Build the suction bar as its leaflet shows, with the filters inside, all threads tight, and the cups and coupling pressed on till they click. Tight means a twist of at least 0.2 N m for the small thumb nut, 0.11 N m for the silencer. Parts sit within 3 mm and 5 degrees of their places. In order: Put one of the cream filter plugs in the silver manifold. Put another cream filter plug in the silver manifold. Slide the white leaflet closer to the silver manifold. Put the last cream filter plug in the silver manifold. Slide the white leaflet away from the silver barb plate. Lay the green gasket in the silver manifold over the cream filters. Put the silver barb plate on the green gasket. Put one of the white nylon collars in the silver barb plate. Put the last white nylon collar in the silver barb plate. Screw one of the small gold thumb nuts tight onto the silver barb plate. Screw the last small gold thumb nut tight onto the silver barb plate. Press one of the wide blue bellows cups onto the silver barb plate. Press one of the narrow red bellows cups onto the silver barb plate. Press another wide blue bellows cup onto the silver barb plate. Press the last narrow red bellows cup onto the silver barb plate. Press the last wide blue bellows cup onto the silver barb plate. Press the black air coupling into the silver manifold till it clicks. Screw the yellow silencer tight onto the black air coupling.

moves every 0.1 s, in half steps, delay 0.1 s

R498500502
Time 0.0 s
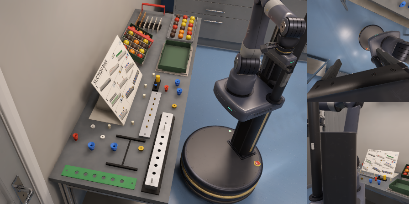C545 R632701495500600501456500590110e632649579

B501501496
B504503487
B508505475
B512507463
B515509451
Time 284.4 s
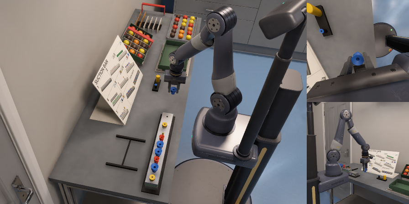C545 R538781552500600500600500491032e573653522

R475482399498492500500
R475484399498492500500
R475484399498494502500
R475486399498494502500
R475490397498492500500
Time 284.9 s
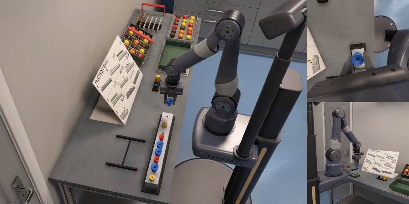C545 R532776524500600501600500497032e579650508

R475494397498492500500
R475500399496494501500
R475506397496494501500
R478514412498494500500
R484522438498494500500
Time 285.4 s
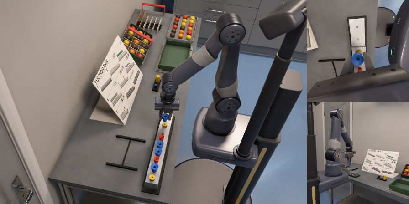C545 R526776497500600501600500504032e577650501

R491522467
R496514486
R499506496
R500502500
hold
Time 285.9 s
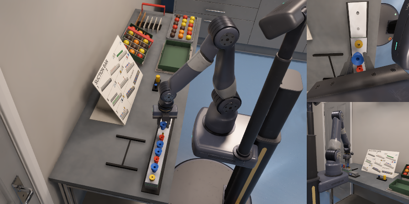C545 R524780490500600500600500506032e571651498

hold
hold
hold
hold
R503500504
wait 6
R502502489
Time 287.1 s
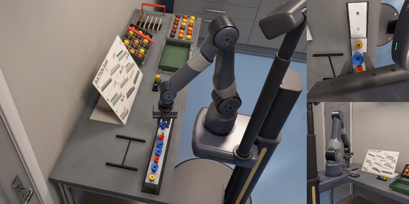C545 R524780490500600500600500506032e571651498

R503504479
R503512481
R502518489
R501520496
R500520498
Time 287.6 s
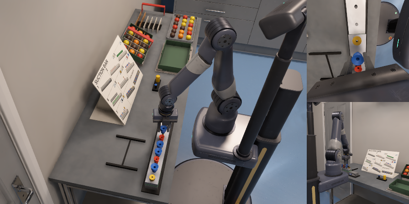C545 R525783487500600500600500506032e568652497

R502518500
R500520500
R500512502
hold
hold
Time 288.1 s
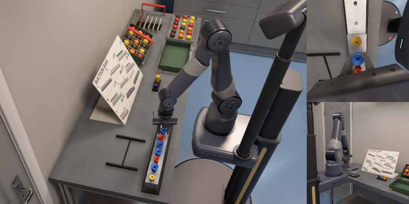C545 R525787486500600500600500506032e564654496

R500502502
R500498502
hold
R500496502
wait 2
R500496502500500502514
R500496500500500502512
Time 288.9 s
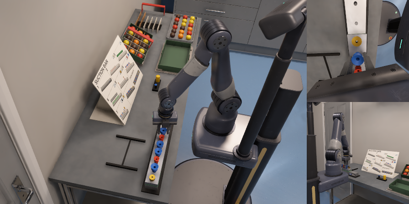C545 R525787486500600500600500506033e564654496

hold
R502500502
R502492502
R500474502
R501462506
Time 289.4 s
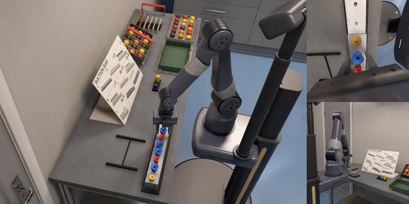C545 R525785486500600500600500506044e565653496

R500458514
R498460539
R494466574
R494478598
R493488606
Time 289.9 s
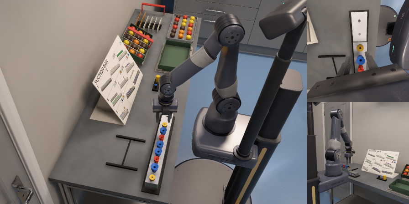C545 R524775498499600499600501506044e576650500

R493496608
R494500610
R493504608
R493508608
R493510608
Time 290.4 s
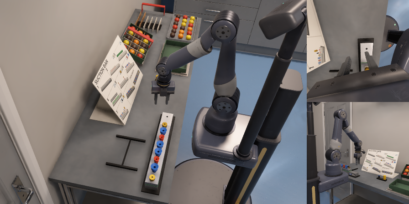C545 R521774527499600499600501506044e574651508

R491512609
R491514609
R493518606
R493520605
R493524605
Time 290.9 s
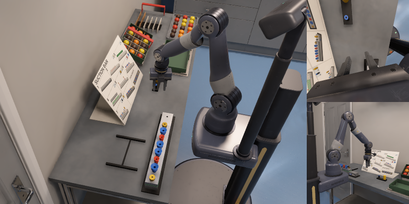C545 R519778556499600499600501506044e566655522

R493530605
R492536601
R495538584
R497538559504500499500
R497530533
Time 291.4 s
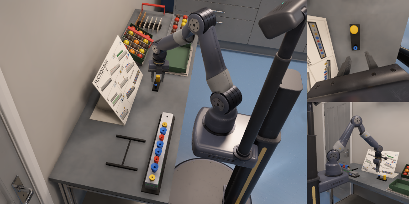C545 R517787581499600499600501506044e558665539

R498518512
R500508502500500500500
hold
hold
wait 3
R502498498
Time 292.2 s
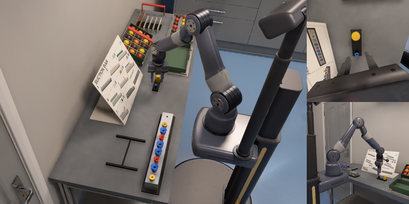C545 R517790584500600500600500506044e555668543

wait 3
R497516496
R493532495
R493534497500498500500
R498530498
R502524500
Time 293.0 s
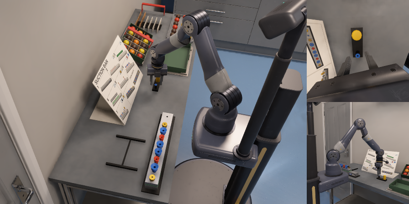C545 R516795583500600500600500507044e553671545

R502520500
R502512500
R502506500
R502502498
hold
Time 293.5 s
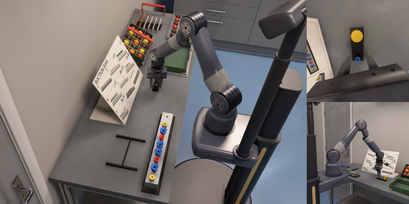C545 R516800583500600500600500507044e551673548

hold
hold
R500500500500500500464
hold
hold
R502498500
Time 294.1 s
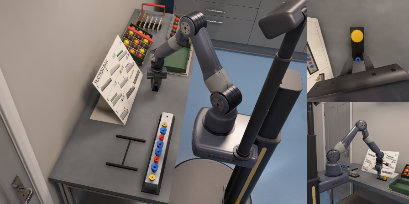C545 R516800583500600500600500507027e550673548

hold
hold
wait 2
R502494500
R502484500
R502472489
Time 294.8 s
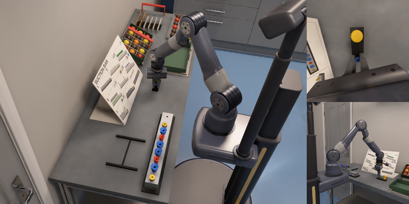C545 R516800583500600500600500507015e551673547

R504462473
R508456450
R514458425
R518466410
R519472404
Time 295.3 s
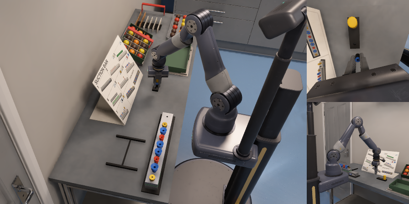C545 R517790573500600500600500507015e556665538

R517476404
R519480402
R519484402
R518488400
R517492402
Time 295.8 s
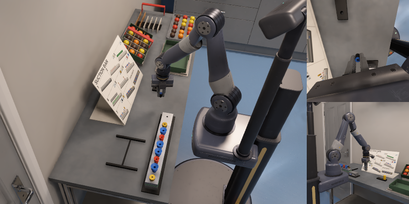C545 R522784546500600500600500507015e563656521

R516494400498502500500
R518500400
R518506400
R515514417
R511522442
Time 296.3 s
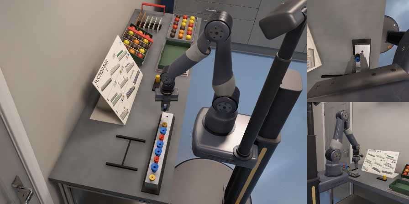C545 R527784519500600501600500506015e569652508

R505522467
R500514488
R502506498
hold
hold
